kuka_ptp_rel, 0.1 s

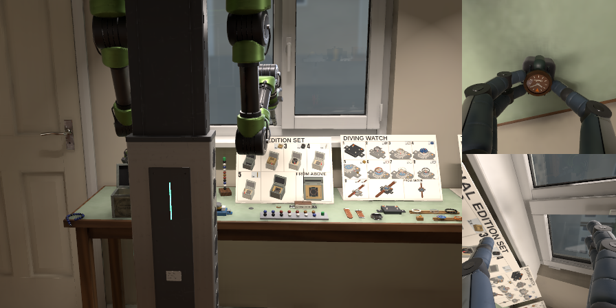R joints 11 0 135 0 -106 0, 563 -315 411, 91 -18 -36, 35 -7 93, 126, tips 0 -75 146, 12 74 147, -12 74 147. L joints 6 22 58 -39 -64 -105, 609 339 62, 0 0 -100, 37 93 0, 33, tips 0 25 145, 12 -26 146, -12 -24 146. Torso joints 728. Base. Camera -1512 -294 656, 97 8 -21, 8 -100 -2

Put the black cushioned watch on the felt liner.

L: PTP_REL {A1 0.15, A2 -0.63, A3 1.75, A4 0.36, A5 -0.77, A6 -0.90}
L: GRIP(17.8)
